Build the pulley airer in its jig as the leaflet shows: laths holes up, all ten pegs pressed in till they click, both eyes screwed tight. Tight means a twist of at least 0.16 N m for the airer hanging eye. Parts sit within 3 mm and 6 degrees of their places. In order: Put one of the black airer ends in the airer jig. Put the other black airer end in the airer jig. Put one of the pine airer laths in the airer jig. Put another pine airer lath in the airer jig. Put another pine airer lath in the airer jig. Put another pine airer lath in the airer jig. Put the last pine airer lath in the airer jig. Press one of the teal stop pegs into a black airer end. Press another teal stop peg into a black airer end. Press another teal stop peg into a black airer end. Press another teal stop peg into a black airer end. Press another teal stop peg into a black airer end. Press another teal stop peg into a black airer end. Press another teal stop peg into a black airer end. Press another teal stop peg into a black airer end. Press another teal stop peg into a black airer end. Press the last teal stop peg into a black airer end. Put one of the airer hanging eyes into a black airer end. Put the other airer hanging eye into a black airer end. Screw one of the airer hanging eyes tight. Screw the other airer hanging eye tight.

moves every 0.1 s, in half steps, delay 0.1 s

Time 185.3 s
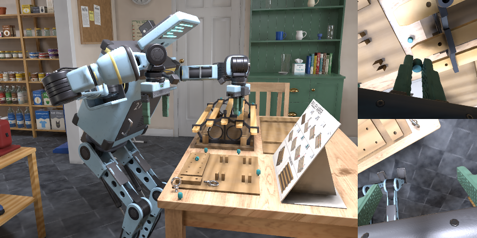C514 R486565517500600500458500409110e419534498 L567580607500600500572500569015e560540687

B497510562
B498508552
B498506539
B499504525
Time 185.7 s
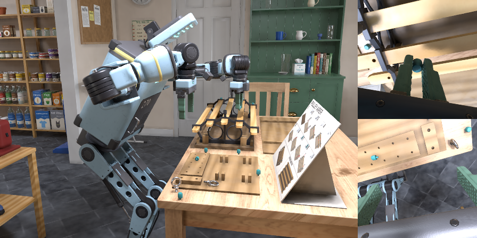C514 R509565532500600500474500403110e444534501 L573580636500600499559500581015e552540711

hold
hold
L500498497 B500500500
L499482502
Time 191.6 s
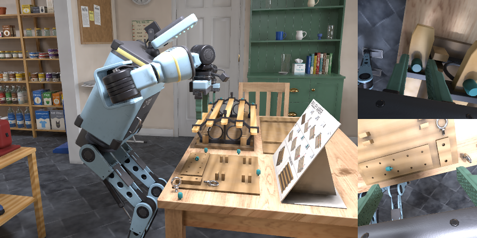C514 R524570534500600500470500405094e457534504 L553597766500600500597500477026e480540790

R589560489498524499460e564506515 L500418500
R589562489498526499460e567506521 L500408500
R590560488500526497461e568510525 L500410500
R590560488500526497500 L500430500
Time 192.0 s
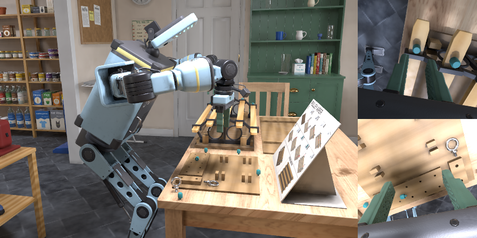C514 R543583531499600500453500412064e472536508 L553579766501600500597499477026e481539790

R587562488498526499500 L500450500
R584566488498524499500 L500476500
R581568488500520497500
R570574492500516497500 L500500500
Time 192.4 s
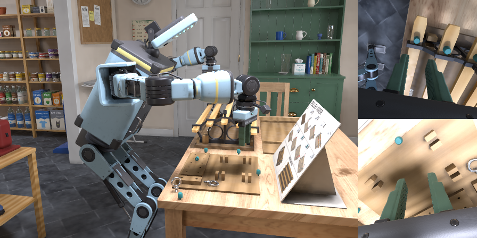C514 R562597528499600500438500422031e488542517 L553570766500600499597499477026e483539790

R556580493498512499500
R535570493498508499500
R514554496
R503528497
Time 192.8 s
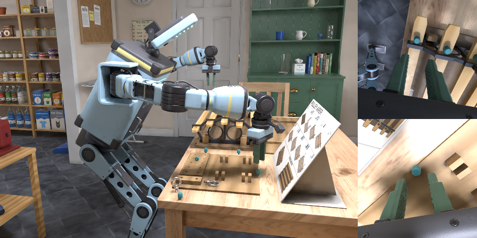C514 R572613527499600500431500427031e496549523 L553570766500600500597500477026e483539790

R500510500
hold
R500500500
R501502498
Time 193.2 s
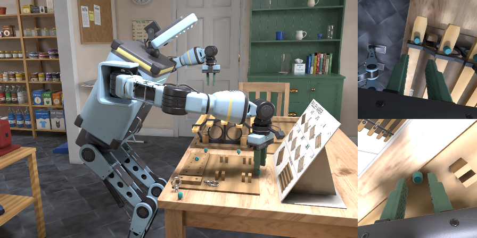C514 R572615527500600500432500427031e496550524 L553570766500600500597500477026e483539790

R500512500
R499522502
R500528503
R502528501
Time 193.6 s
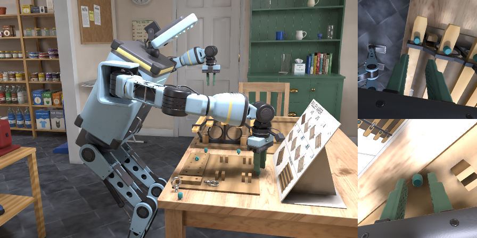C514 R572619527500600500432500427031e496551524 L553570766500600500597500477026e483539790

R500518500
hold
hold
R500498500500500500469
hold
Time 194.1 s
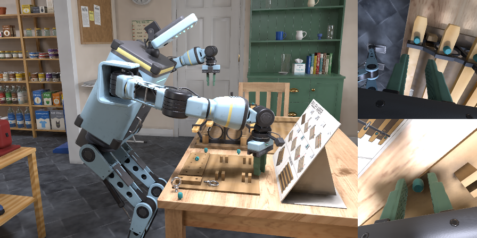C514 R572621527500600500432500427031e496553524 L553570766500600500597500477026e483539790

hold
hold
hold
hold
R502482501
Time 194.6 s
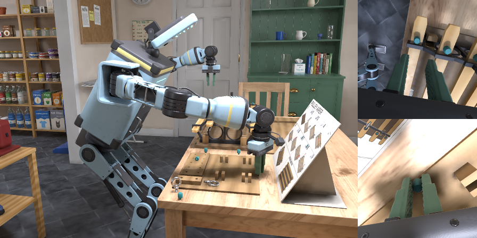C514 R572621527500600500432500427014e496552524 L553570766500600500597500477026e483539790

R502462507
R502454528500508500500
R505456555500516500500e509474505
R513456586500528500500e520474517
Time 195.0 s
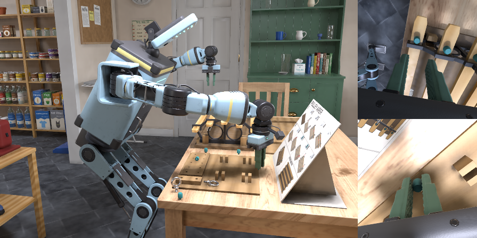C514 R572615530500600500430500429014e496550524 L553570766500600500597500477026e483539790

R518458608502540501500e532478530
R519460619502548501500
R517462618500552500500
R520462620500556500500
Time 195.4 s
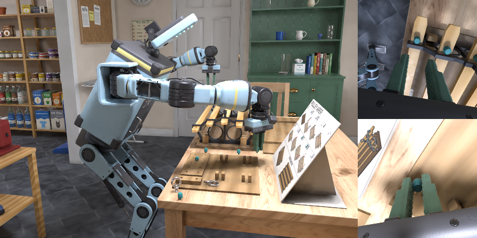C514 R576605552500600500413500451014e502544530 L553570766500600500597500477026e483539790

R521460619500556500500
R521460619500554500500
R520460618501552498500
R518464614501546498500
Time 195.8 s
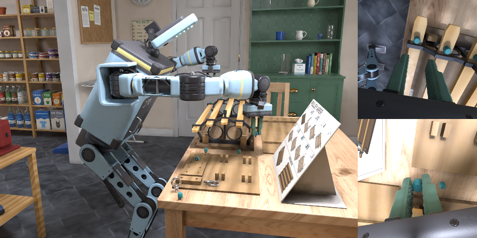C514 R581595581500600500400500496014e514540547 L553570766500600500597500477026e483539790

R516472604500538500500
R513488583500526500500
R508508555500514500500
R503526527501506498500
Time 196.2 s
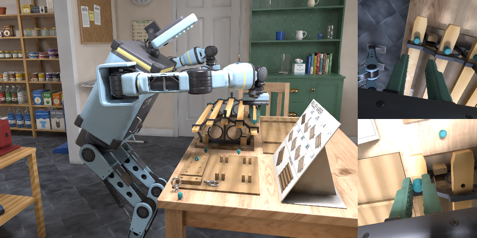C514 R584591602500600500402500520014e520538561 L553570766500600500597500477026e483539790

R502532507501502498500
R500522500
hold
hold
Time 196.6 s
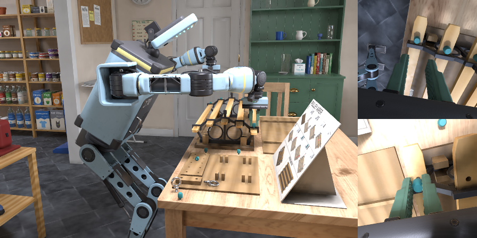C514 R585596604500600500403500522014e520541561 L553570766500600500597500477026e483539790

R502504501
R500508503
R499508502
R498504499
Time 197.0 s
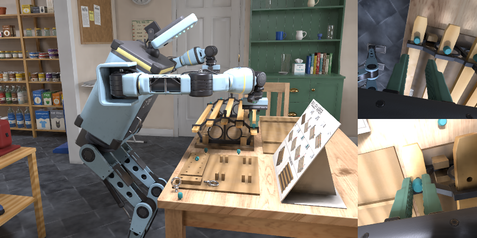C514 R585597604500600500403500522014e520541562 L553570766500600500597500477026e483539790

R500504497
R501506498
R500508500
R500512500
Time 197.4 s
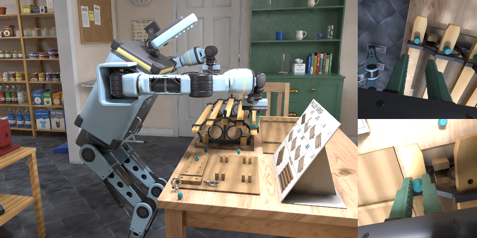C514 R585598604500600500403500522014e520542562 L553570766500600500597500477026e483539790

R500518500
R500524500
R500522500499500502500
R500516500
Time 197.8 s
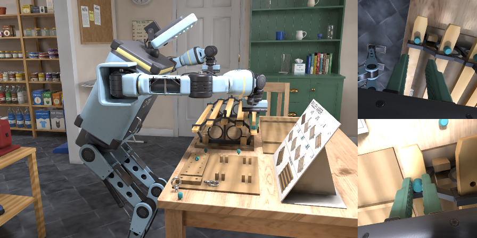C514 R585600604501600500403501522014e520543562 L553570766500600500597499477026e483539790

hold
hold
R500508500
R500500500
R500496500
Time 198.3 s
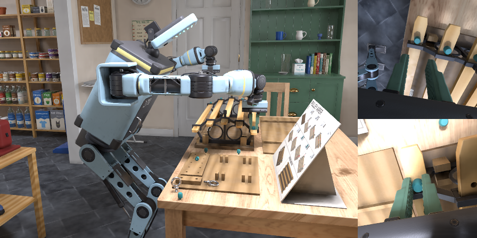C514 R585600604500600500403500522014e520543562 L553570766500600500597500477026e483539790

R500494500
hold
hold
R500502500
R500506500500500500515
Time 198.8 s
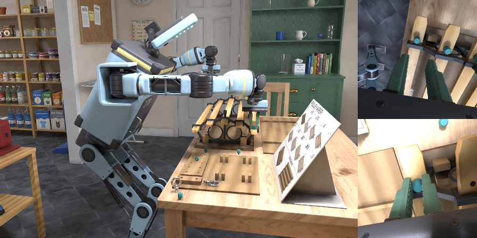C514 R585599604500600500403500522014e520542562 L553570766500600500597500477026e483539790

R500506500500500500511
R500498500500500500510
R500482500
R496466499
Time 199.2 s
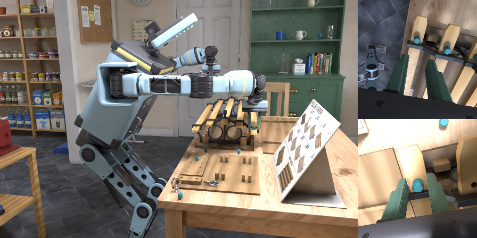C514 R585598604500600500403500522031e520542562 L553570766500600500597500477026e483539790

R478458494504500498500
R458454490507500498500e479472442
R435454483513500498500
R418454482518500497500
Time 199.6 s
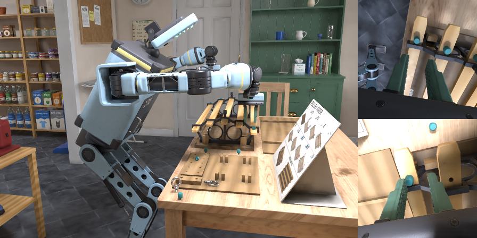C514 R578590603502600504403501522031e517538555 L553570766500600499597500477026e483539790

R406464480522500496500
R402480479524500497500
R401504477527500497500
R402524479527500497500
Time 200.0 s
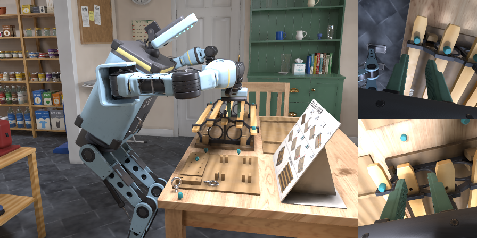C514 R555584597506597523403501523031e500539528 L553570766500600499597500477026e483539790

R411542481525500495500
R418554485525500495500e411540431
R425568488524500497500e415540445
R434578493521500497500
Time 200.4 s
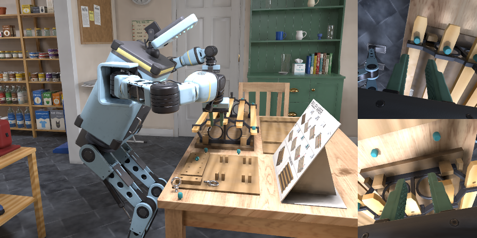C514 R537596594510591540403501523031e482548513 L553570766500600499597500477026e484540790

R448586502518500497500
R460588510513500498500
R479570519
R496548520
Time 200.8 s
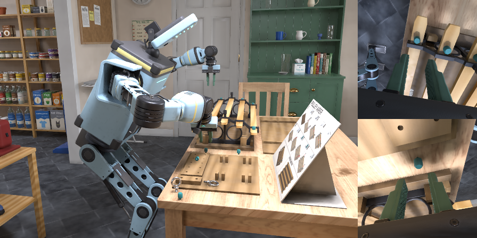C514 R528613596512587548403501523031e473558510 L553570766500600500597500477026e483539790

R501526514502500501500
hold
R500500500
hold
R502502501
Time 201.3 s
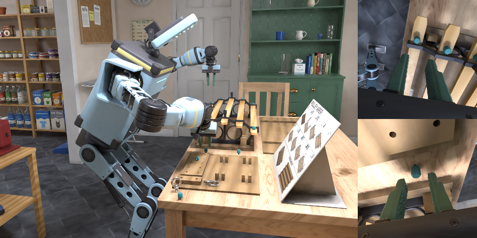C514 R528616598512586549403500523031e474560511 L553570766500600500597500477026e483539790

R503512505
R503522508
R504524511
R504524511
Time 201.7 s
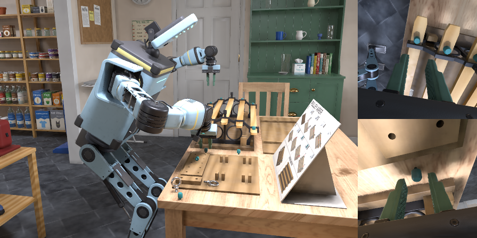C514 R529620599512586549403500523031e476562512 L553570766500600500597500477026e483539790

R503514508
hold
R500500500
R498500499500500500469e503492500
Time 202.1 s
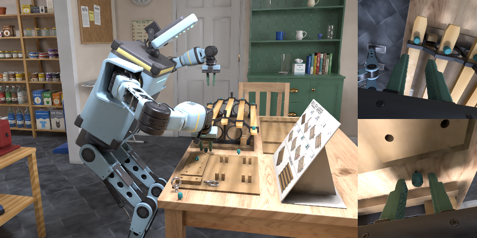C514 R529622600512587549403500523031e477563513 L553570766500600500597500477026e483539790

hold
hold
hold
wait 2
R498484493
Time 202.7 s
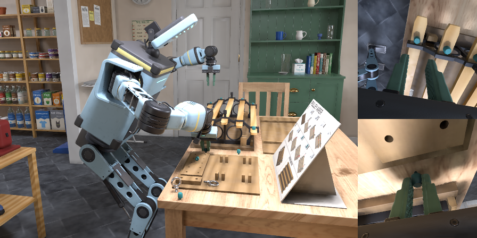C514 R529622600512587549403500523014e477562513 L553570766500600500597500477026e483539790

R497464485
R501440474
R506422471
R515414476
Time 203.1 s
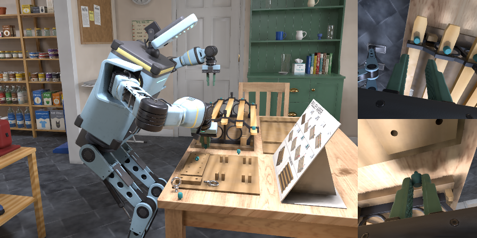C514 R529614597512586549403500523014e474558511 L553570766500600500597500477026e483539790

R526412485
R542414497e529462509
R553424509e545466521
R559434517e553474527
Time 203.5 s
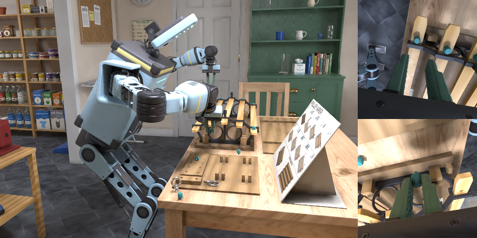C514 R536593594512587549403500523014e479549511 L553570766500600500597500477026e483539790

R558450521e553480530
R560466525
R565476529
R576490534
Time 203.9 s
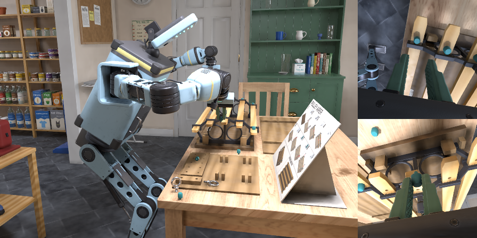C514 R549583599511587549403500523014e491545519 L553570766500600500597500477026e483539790

R582500537
R572510533
R553516524
R529524515
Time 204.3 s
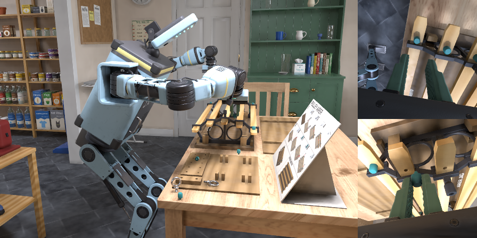C514 R565583606511587549403499523014e502546530 L553570766500600500597500477026e483539790

R512526510
R503516505
R500506503
hold
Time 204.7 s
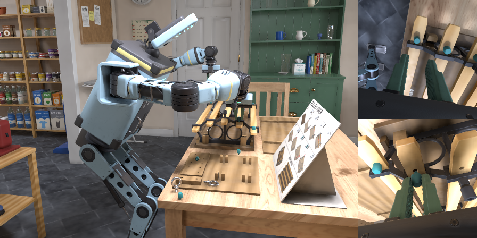C514 R568587608512587549403500523014e503548531 L553570766500600500597500477026e483539790

hold
R503502503
R505504507
R503504505
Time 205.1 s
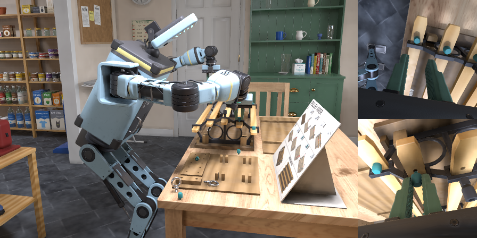C514 R569588609512587549403500523014e504548532 L553570766500600500597500477026e483539790

R500504503
R500504500
R500506500
R500508500
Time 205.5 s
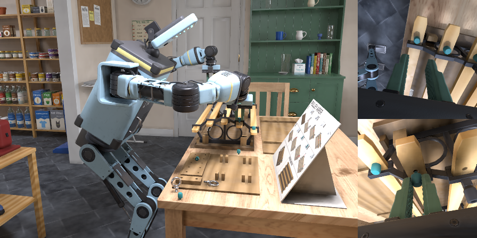C514 R569589609512586549403500523014e504549532 L553570766500600500597500477026e483539790

R500510500
R500516500
R498522499
R498522499
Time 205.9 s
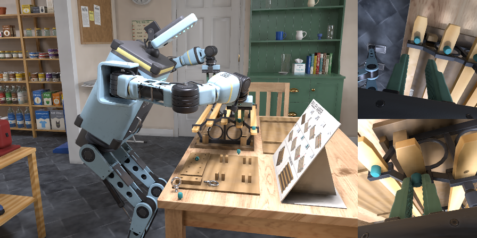C514 R569590609512586549403500523014e504549532 L553570766500600500597500477026e483539790

hold
hold
R500506500
R500500500
R500496500
